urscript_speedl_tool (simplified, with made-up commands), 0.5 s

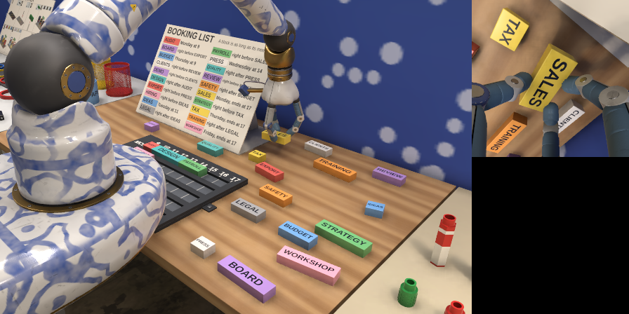R 120 446 1062, 7 99 10, 61 -12 78, 33, tips 0 -30 147, 18 12 148, -19 11 147. Base. Camera 514, 0 44 90, 100 -1 0

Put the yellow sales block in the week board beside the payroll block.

speedl(in_tool([0.014, -0.197, -0.047, 0.01, -0.01, 0.10]), a=5)
rq_move(223)
set_thumb([0.000, 0.000, 0.000])
set_index([0.000, 0.000, 0.000])
set_middle([0.000, 0.000, 0.000])
set_base([0.000, 0.000, 0.000])
